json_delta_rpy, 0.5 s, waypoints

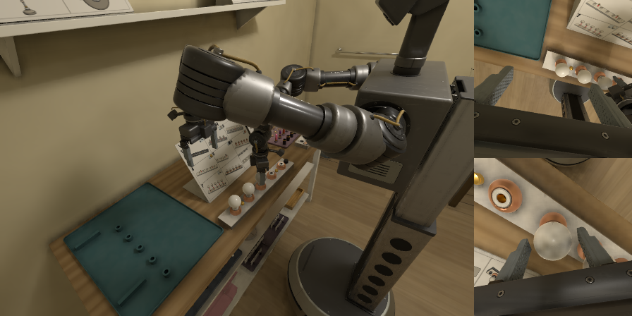R 434 130 87, 0 0 -100, -67 74 0, 69. L 521 360 323, 0 0 -100, 0 -100 0, 110. Base. Camera 65 755 722, 50 -63 -59, -81 -58 -7

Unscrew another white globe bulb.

{"right": {"position": {"x": -0.7, "y": -0.1, "z": -13.6}, "rotation": {"roll": 0.1, "pitch": -0.1, "yaw": 0.1}, "grip": 0.59}, "left": {"position": {"x": -0.2, "y": 0.1, "z": -0.1}}}
